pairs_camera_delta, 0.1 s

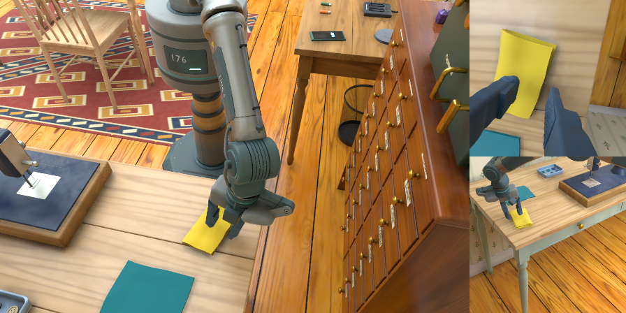R -7 167 758, -15 65 75, 88 43 -19, 40. Camera 1476, -2 -66 -76

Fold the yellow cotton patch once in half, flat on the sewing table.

position x=+9 y=-14 z=-23 rotation rx=-3.6 ry=+4.4 rz=-4.4 grip=+5
